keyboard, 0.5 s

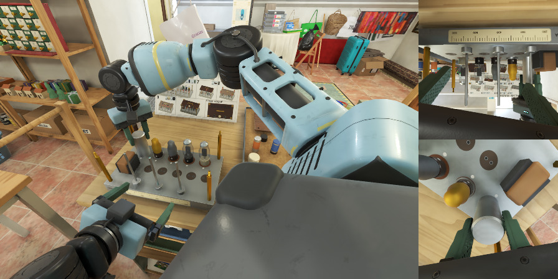R -235 373 452, 0 100 0, -76 0 -65, 42. L -147 367 225, 21 45 87, -92 -20 33, 110. Base. Head -55 40. Camera 1322, 0 64 77, 100 0 0

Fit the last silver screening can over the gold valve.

R> d1 f3 s1 z13
